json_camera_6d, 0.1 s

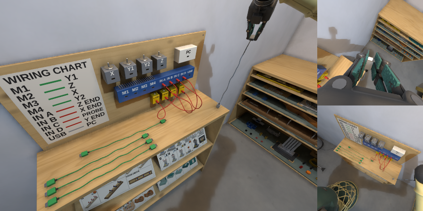R 438 -333 654, 35 34 87, 79 39 -47, 19. Camera 1387, 1 -77 -64
{"arm": {"position": [0.438, -0.333, 0.654], "rotation": [0.504, -0.854, 0.129, 0.789, 0.395, -0.470], "gripper": 0.019}}

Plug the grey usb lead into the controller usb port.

{"arm": {"position": [0.421, -0.336, 0.636], "rotation": [0.509, -0.845, 0.164, 0.796, 0.389, -0.464], "gripper": 0.000}}
